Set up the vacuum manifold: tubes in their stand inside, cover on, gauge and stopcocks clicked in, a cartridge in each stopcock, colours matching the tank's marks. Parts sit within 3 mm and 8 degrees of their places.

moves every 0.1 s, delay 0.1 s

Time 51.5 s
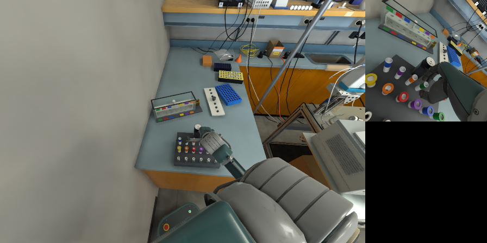C554 R528663336500600503504497600025t515527625i523567626m506567625r490540566l478539560e579627245 E471554

hold
Rt500506500i500493500m500495500
hold
Rt500506500i500493500m500495500
Rt500505500i500493499m500495500
Rt500505500i500493500m500495500
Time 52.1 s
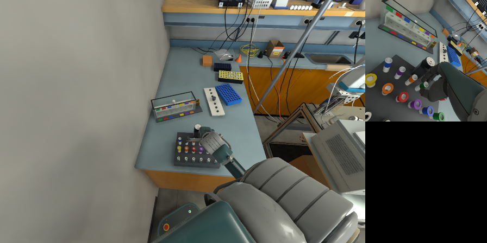C554 R528663336500600503505497600013t515533625i523560626m506562625r490540566l478539560e579627245 E471554

Rt500501500i500497500m500495500
R499494499t500504499i500498499m500499499
R499485499t501511497i499496498m500497498r500500498l501500498
R499475500500499499500t502518494i499493497m500494497r500500497
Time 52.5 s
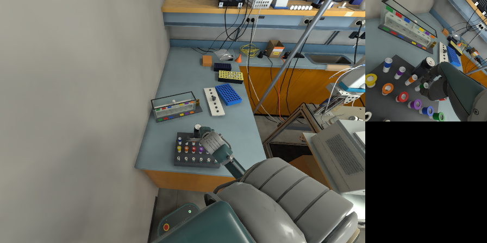C554 R528662336500600503505497600009t515533625i524556626m506559626r490540566l478539560e579627245 E471554

R499470500t502519493i498492496m500492496r500500497l501500497
R495463503500498500500i498490497m500491496r500500497e505497522
R489455509500496500500t502514495i498492497r500500497l501500497
R481454518500493500500t502512496m500492497r500500497
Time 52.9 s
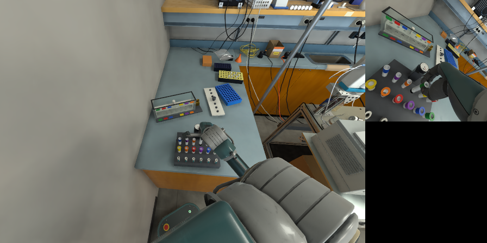C554 R527651336500600504503496600006t514537624i524556625m506559625r490540563l479539557e580626250 E471554

R472460527500492500500r500500497l500500498
R465469533500491500500t503512496i498494498m499493497r500500497l500500498
R460477537499490500500l500500498
R458484538500489500500r500501498l500501498
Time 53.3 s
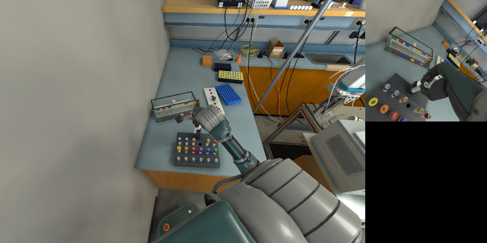C554 R517635346500600504493496600006t514536624i524555625m506559625r490540560l479539554e574627271 E471554

R458489539500489500500t503514496i498492497
R458494539501489500500t503515495i498491497m500492497r499501498l500501499
R457497539501488501500t503517494i498490496m500491496r499501499l500501499
R457500539501488501500
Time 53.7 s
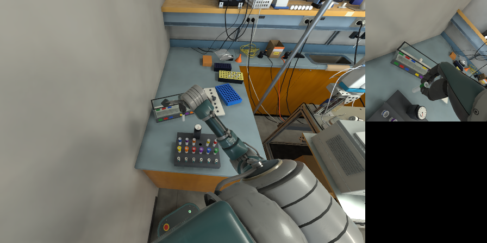C554 R499630365500600503476497597006t515536624i523556626m506558625r490541557l479541552e557623295 E471554

R457502539500489501500r500502499l500501499
R457504539501490500500
R457506539501490500500
R458507539501491501500
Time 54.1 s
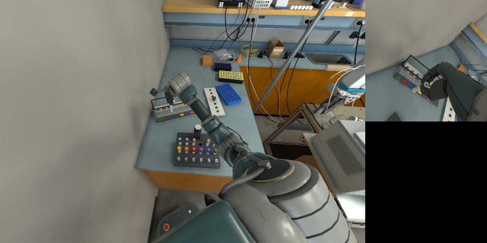C554 R482630381500600502461498592006t514536624i524556625m506558625r490543556l478542551e543617307 E471554

R458508539501492501500
R461507536501493501500
R467506529501495501500
R476505520501497501500
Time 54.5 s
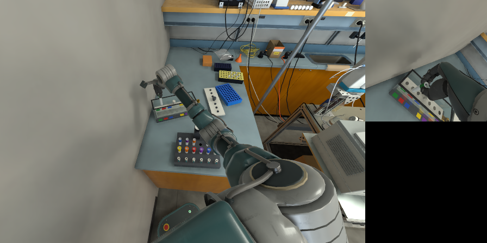C554 R466633397499600502451498587006t514536624i524555625m506558625r490543556l478542551e528608316 E471554

R486504511
R493502504
R497501500501500500500t504514495i498492497m500493497
Rt503512496i499493497m500494497
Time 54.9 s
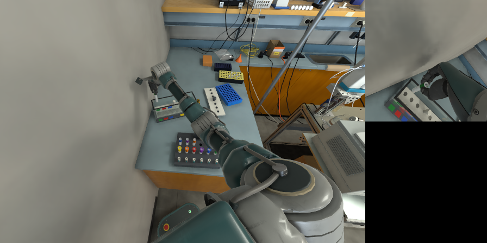C554 R461634402499600502449498586006t514536624i524555625m506558625r490543556l478542551e524605317 E471554

R499500499501500500500
hold
Ri498494498
hold
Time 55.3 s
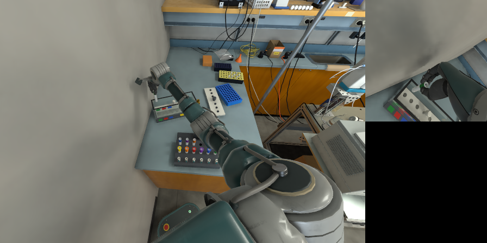C554 R460635403499600503449497586006t515536624i524555625m506558625r490543556l478542551e524605317 E471554

hold
hold
R500499497
hold
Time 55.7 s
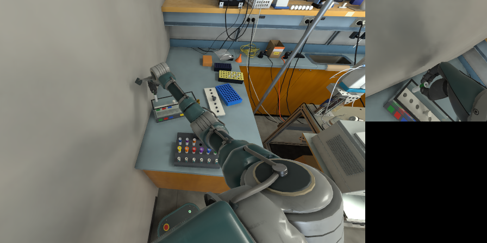C554 R460635403499600503449497586006t515536624i524556625m506558625r490543556l478542551e524605317 E471554

hold
hold
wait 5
R500505493
R500512489
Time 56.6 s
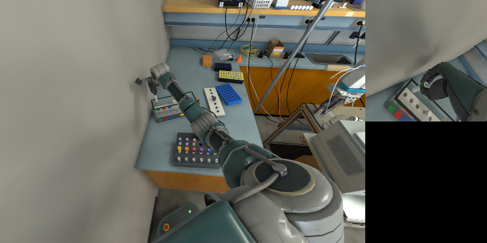C554 R460635402498600503449497586006t515536624i524556625m506558625r490543556l478542551e525606317 E471554

R500518490
R500518494500500501500
R500520496
R500520497
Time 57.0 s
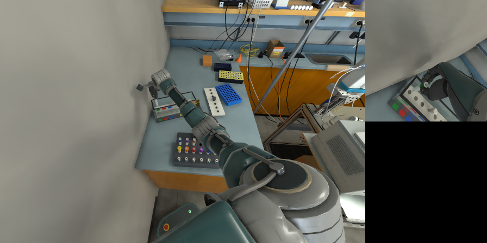C554 R461642399498600503449497586006t515536624i524556625m506558625r490543556l478542551e526609314 E471554

R499517498
R499515498
R500511498
R500508498
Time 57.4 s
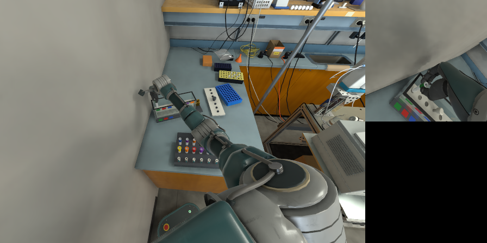C554 R460649399498600502449497586006t515536624i524556625m506558625r490543556l478542551e525611313 E471554

hold
hold
R499499499
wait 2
R500507498
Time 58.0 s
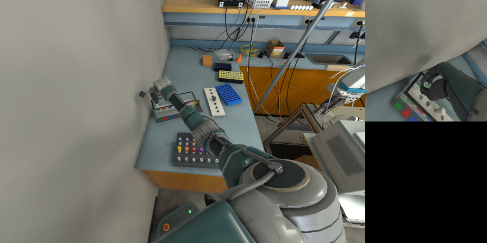C554 R461651399498600503449497586006t515536624i524556625m506558625r490543556l478542551e525611312 E471554

R500515498
R500521498
R500519498
R500516498
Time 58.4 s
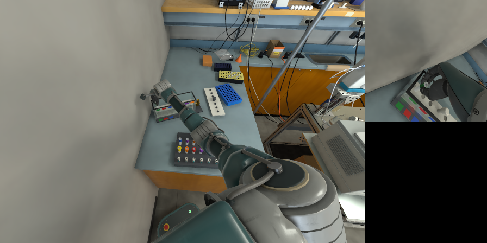C554 R460656399498600503449497586006t515536624i524556625m506558625r490543556l478542551e525612312 E471554

R500510498
R500504498
R500501498
hold
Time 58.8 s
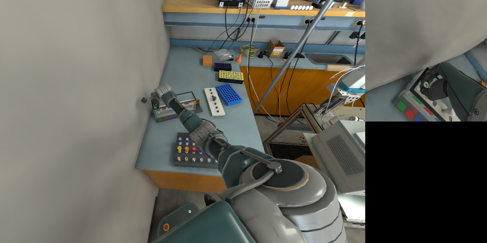C554 R461661399498600503449497586006t515536624i524556625m506558625r490543556l478542551e524612311 E471554

hold
Rt502509497i499494498m500496498
Rt501503499i500498499m500499499
Rt500499500i500501500m500501500
Rt500499500i500502500m500502500
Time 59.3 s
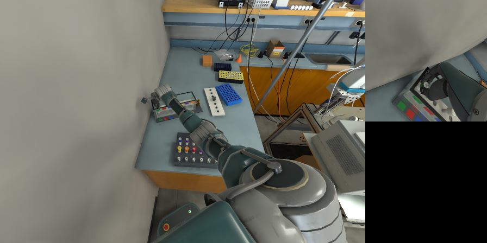C554 R461661399498600503449497586007t515535624i524556625m506558625r490543556l478542551e524612311 E471554

Rt500499500i499502500m500503500
Rt500498500i500503500m500503500
Rt500497500i500504500m500505501
Ri500503500m500506501
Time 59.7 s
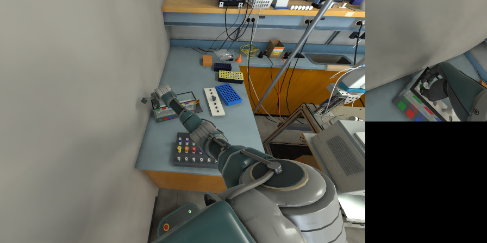C554 R461661399498600503449496586011t515532625i524559625m506559624r490543556l478542551e524612311 E471554

Rt500499500m500507501
Rm500507501
R499497500m500507502
R499488500i500501500m500508502
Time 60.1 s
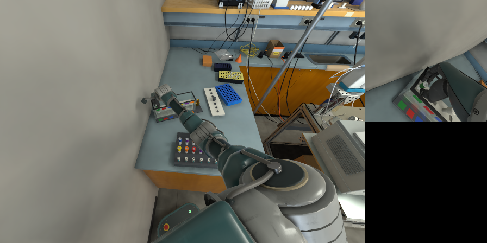C554 R461661399498600503449496586015t515531625i524561625m506560624r490543556l478542551e524612311 E471554

R502477498m500508502
R514469489500502500500
R528469478499504500500i500501500m500499500r500499502l500499501
R539475470499506500500m500495500r500498504l501497503
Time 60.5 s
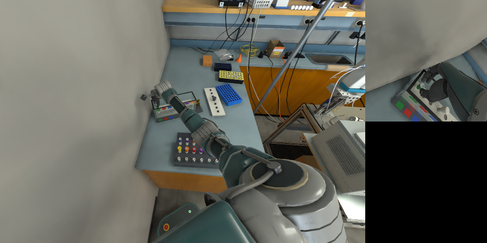C554 R463654398498600503450496587019t515531625i524562625m506568626r490543556l478542551e528613310 E471554

R544482467500507500500r500499503l501498505
R546490465500508499500r500499506
R545494465499509499500l500500502
R545496465499510500500r500499505l500500502
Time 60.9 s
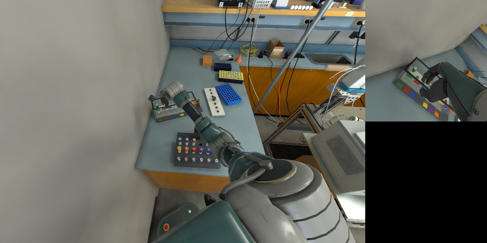C554 R482645384498600504460496592017t515531625i524563625m506563626r490541562l479539556e548622299 E471554

R546498465499510500500r500500502e541509472
R547500465499510499500r500500502l500500502
R547501465499511499500
R547502464500511500500l500500502
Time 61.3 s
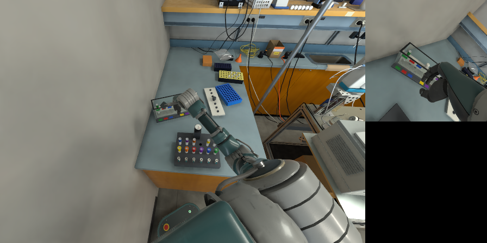C554 R498645372499600503472496596017t515530625i524563625m506563626r490540565l478539557e560625290 E471554

R546504464500510500500
R547505465500510499500l501500501
R546506465499510499500
R546508465499510499500
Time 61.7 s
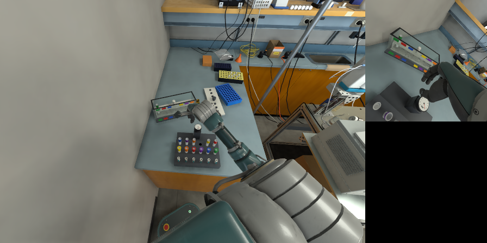C554 R517646358499600504486496599017t515531625i524563625m506563626r490540566l478539559e574626274 E471554

R546509466500509499500
R546511466500508499500
R543513467500507500500
R536514471500505500500
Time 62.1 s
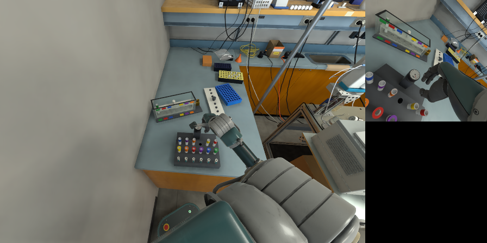C554 R535650345500600504498496600017t515531625i524563625m506563626r490540566l479539559e585623254 E471554

R528512478500504499500
R517509487
R509506493
R503504497
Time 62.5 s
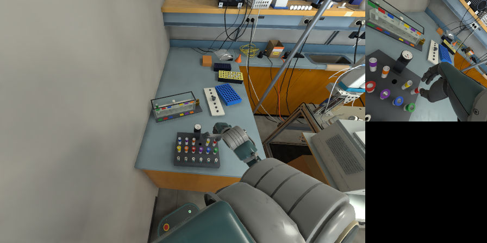C554 R548655336500600504504496600017t515531625i524563625m506563626r490540566l479539559e590618238 E471554

hold
hold
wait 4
R498500500
hold
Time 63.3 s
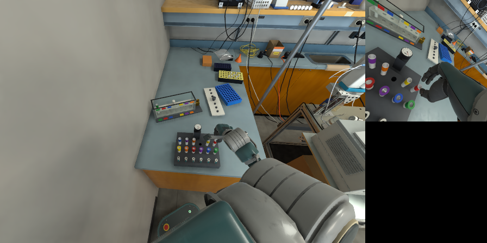C554 R548656335500600504504496600017t515531625i524563625m506563626r490540566l479539559e590618237 E471554

R499500500
hold
hold
R498510499t500496500i500505500m500504500
R496520498
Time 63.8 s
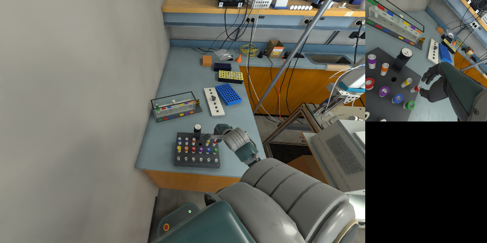C554 R548656335500600504504496600017t515530625i524563625m506563626r490540566l479539559e589618237 E471554

R496520498499500501500
R498513499i500501500
R500507500e501498500
Re502498500
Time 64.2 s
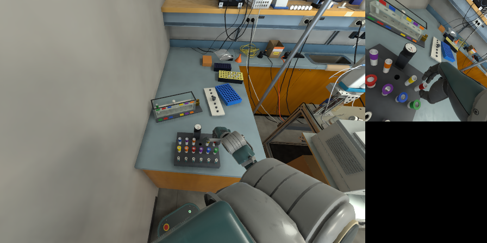C554 R548663335500600503504497600025t515527625i524568625m506567626r490540566l479539559e588619236 E471554

hold
hold
Rt500506500i500495500m500494500
hold
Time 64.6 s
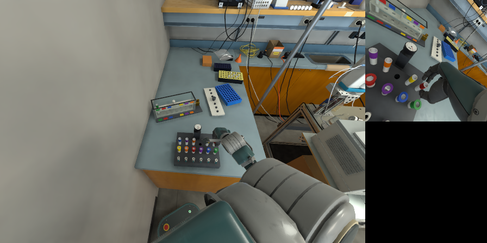C554 R548664335500600503504497600025t515527625i524567625m506567626r490540566l479539559e588619236 E471554

Rt500506500i500495500m500494500
Rt500505500i500495500m500494500
Rt500505500i500495500m500494500
Rt500503500i500495500m500496500
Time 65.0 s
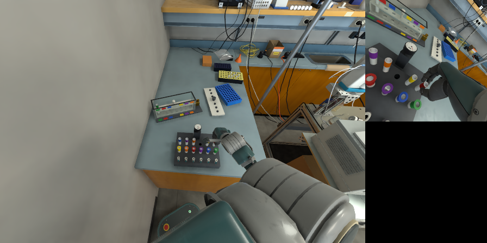C554 R548664335500600503504497600011t515534625i524560625m506559626r490540566l479539559e588619236 E471554

R499494499t500500499i500494500m500500499
R499485499t500507498i499498499m500496498
R498476500t501514496i499496498m500493497r500500498l500500498
R499470500t501516495m500492497r500500497
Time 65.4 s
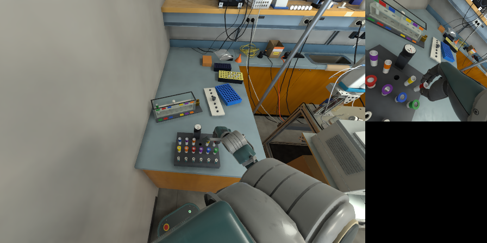C554 R548660335500600503504497600009t515534625i524558626m506558626r490540566l479539559e588619237 E471554

R495463504500499500500i499495498l501500497
R488456510500498499500t500512496i498494498r500500497
R478455518500497499500r500500497l501501498e505500548
R469461526500496500500t500513496r500500497l500500498e499502560
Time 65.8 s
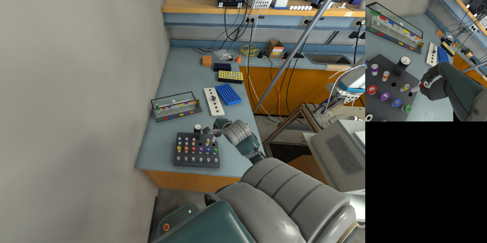C554 R544644338500600503502497600007t516536624i524559625m507557626r490540562l479539556e591618244 E471554

R463470532500495500500t500514495i499492497m499492496r500500497l500500498
R459477535500494500500t500515495l500500498
R457483537500494500500r500501497l500501498
R456489537500494500500l500501498
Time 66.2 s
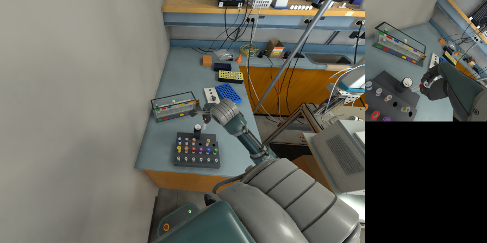C554 R530632350500600503495497600006t516536624i524558625m506557625r490540559l479540553e587619269 E471554

R456493537500494500500t500517494m500491496
R455495537500494501500i498492497r499501499l500501499
R455497537501494501500r499501499
R455500537501494501500t499517494l500501499
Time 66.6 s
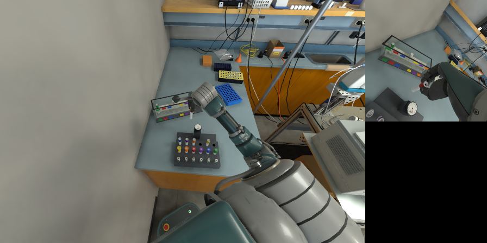C554 R512630366500600502487498599006t516536624i524558625m507557626r490541557l478541552e574619290 E471554

R456502537501494501500
R456503537501494500500r500501499
R455504537501494500500
R455505537501494501500
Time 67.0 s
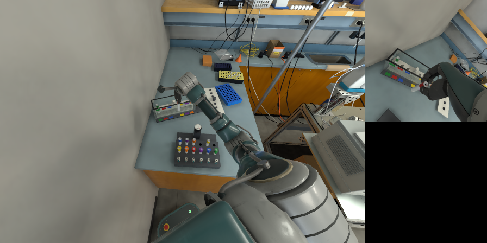C554 R495631382501600502479498598006t516536624i524558625m507557626r490542556l478542551e557617303 E471554

R455506537501495501500
R456506537501496501500
R459506533501496501500
R466506527
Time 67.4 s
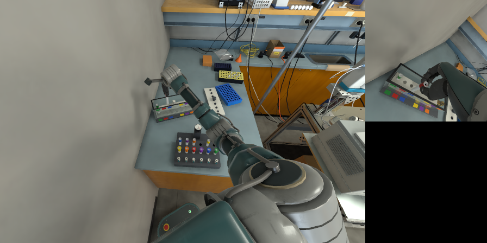C554 R478633398500600502473498596006t516536624i524558625m507557626r490542556l478542551e540611313 E471554

R476504518502498500500
R485502510
R492501504
hold
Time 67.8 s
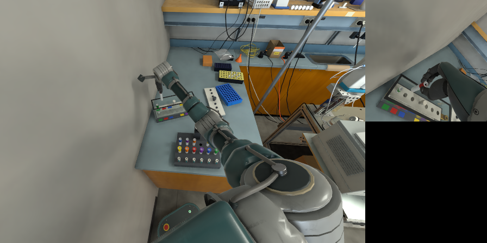C554 R469634406500600503470497595006t516536624i524558625m507557626r490542556l478542551e529605318 E471554

R498501499
hold
hold
hold
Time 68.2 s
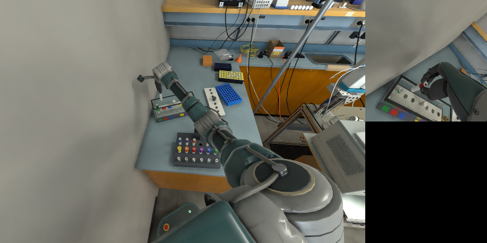C554 R468635406500600503470497595006t516536624i524558625m507557626r490542556l478542551e528605318 E471554

hold
hold
R500498498
R501498497
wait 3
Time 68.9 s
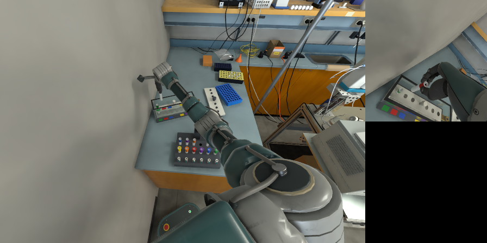C554 R469634406500600503470497595006t516536624i524558625m507557626r490542556l478542551e528605318 E471554

R501505492
R502512487501500499500
R503518487501500498500
R501519493502500498500
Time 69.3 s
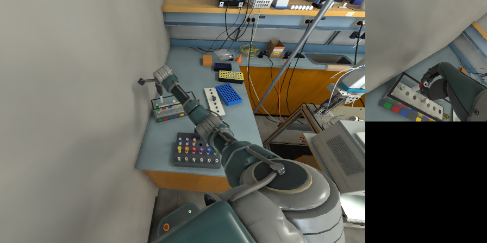C554 R469638403501600504470496595006t516536624i524558625m507557626r490542556l478542551e529607316 E471554

R500520496
R499520498
R500517498
R500514498
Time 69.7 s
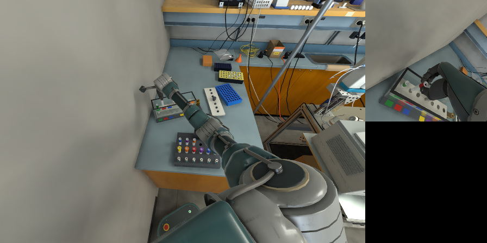C554 R470646402502600505470496595006t516536624i524558625m507557626r490542556l478542551e530610314 E471554

R500511498
R499508498
hold
R500501498
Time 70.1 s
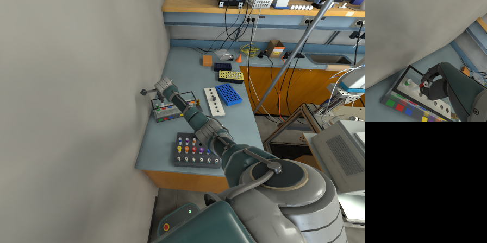C554 R470651402502600505470496595006t516536624i524558625m507557626r490542556l478542551e530611312 E471554

hold
hold
hold
hold
R500507499
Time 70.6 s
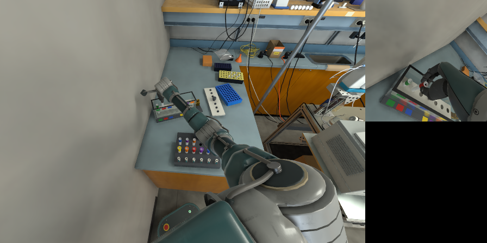C554 R470651402502600505470496595006t516536624i524558625m507557626r490543556l478542551e530612312 E471554

R499515499
R499520498
R499519498
R500515498
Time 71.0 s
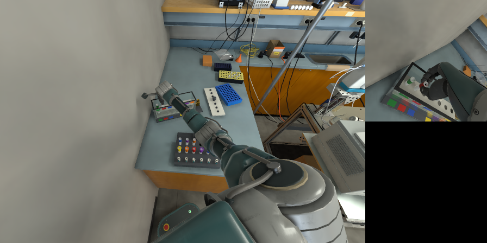C554 R470657402502600505470496595006t516536624i524558625m507557626r490543556l478542551e529612312 E471554

R500510498
R499504498
hold
hold
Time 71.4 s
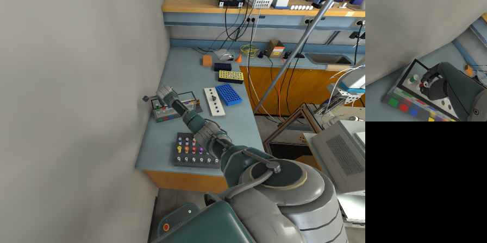C554 R470661402502600505470496595006t516536624i524558625m507557626r490542556l478542551e528613311 E471554

hold
Rt499508497i499496498m499496498
Rt499500500i500499500m500499500
Rt500499500i500501500m500501500
Rt500499500i500502500m501502500
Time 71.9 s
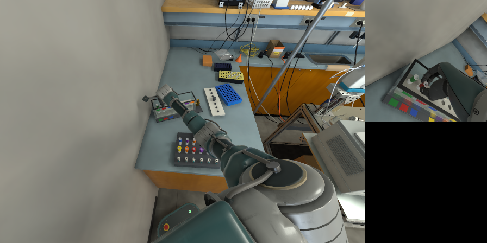C554 R470661402502600505470496595008t516534625i524558625m507557626r490543556l478542551e528613311 E471554

Rt500499500i500503500m500502500
Rt500498500i500503500m500503500
Rt500497500i500504500m500504500
Ri500502500m500504500r500499501l500499501
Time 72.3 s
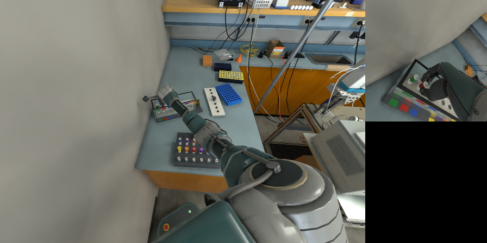C554 R470661402502600505470496595012t516533625i524561625m507560626r490542556l478542551e528613311 E471554

Ri499500500m500503500r500498503
Ri500499500m500503500l500499501
R500493499i500499500l500500501
R500483499m500503500r500500501l501500501
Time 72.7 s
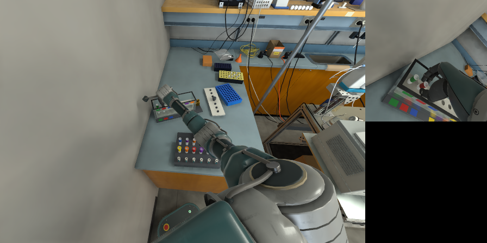C554 R470661402502600505470496595016t516531625i524563625m507562625r490541559l478541552e528613311 E471554

R503473491500501500500r500500501l501500502
R509469478500503500500m500499500r500501503e520506496
R516474463499505500500r500500504l501498503
R521484454499507501500t499500500r500500504l501498503
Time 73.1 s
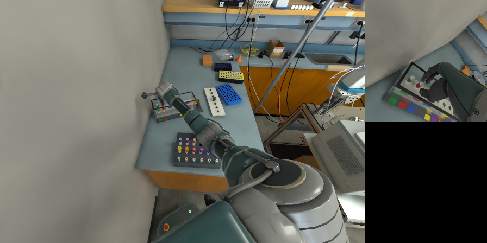C554 R472650397502600505473495596017t516531625i524562625m507564625r490541561l479541554e536616308 E471554

R522494449499508501500r500499503l500498503
R523501448499508501500r500500502l500500502
R522504448499509500500r500500502l500500502
R522507449499509500500
